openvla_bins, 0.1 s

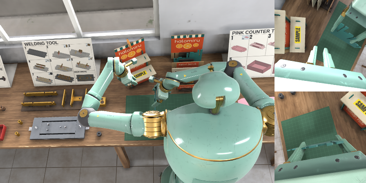R 96 32 1595, -39 44 81, 7 -86 50, 93. L -16 -56 1583, 48 36 80, 24 82 -51, 20. Base. Camera 1507, -10 -51 -86

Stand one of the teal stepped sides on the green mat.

129 133 135 128 127 126 197 128 128 128 128 128 128 46 128 128 128
